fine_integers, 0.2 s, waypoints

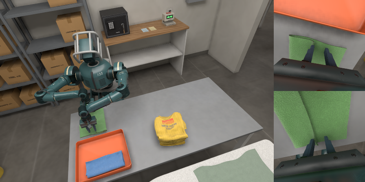R 305 -46 835, 0 0 -100, 25 -97 0, 33. L 496 4 833, 5 2 -100, 27 -96 -1, 34. Base. Camera 1164 435 1818, -73 -6 -68, 0 100 -9
30464,-4633,83457,-31126,-4001,10,3350,49610,447,83337,-30978,-4239,-878,3429,0,0,0

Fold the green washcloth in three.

30936,-6083,85157,-31138,-4009,17,3350,50058,-1102,84937,-30976,-4234,-897,3429,4,3,0
